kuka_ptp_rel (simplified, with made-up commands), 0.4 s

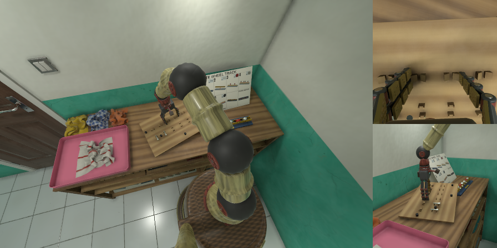R joints -16 30 34 78 -11 40 8, 634 136 60, 0 -12 -99, 27 -96 12, 92. Torso joints 255. Base. Camera 47 177 931, 50 -13 -86, -25 -97 0

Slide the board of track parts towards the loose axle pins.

PTP_REL {A1 -0.89, A2 0.64, A3 -0.35, A4 -0.86, A5 -1.53, A6 1.16, A7 2.85}
GRIP(80.3)
